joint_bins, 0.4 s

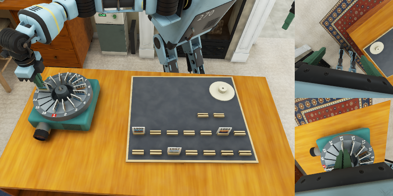R joints 107 122 -85 59 -88 92 -114, 23 -836 156, -1 0 -100, -79 61 1, 2. L joints 124 37 -75 113 108 -106 80, 407 145 284, 0 0 -100, 0 -100 0, 110. Torso joints 439. Base. Camera 736 -804 818, -50 34 -80, 56 83 0

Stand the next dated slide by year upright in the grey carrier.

129 128 126 128 128 126 128 0 128 128 128 128 128 128 128 255 128 128 128 128
